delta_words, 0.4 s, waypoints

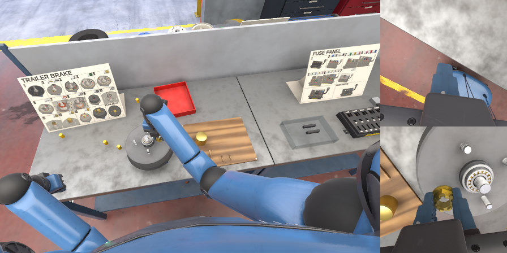R -134 683 387, -4 100 4, -99 -4 11, 26. L -476 683 169, -14 96 24, 87 0 50, 0. Base. Camera 850, 0 84 54, 100 0 0

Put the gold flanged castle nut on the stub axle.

R left 58 up 13 away 7 tipnear 2 ccw 15 tipright 2 close 15 L right 0 B500500500
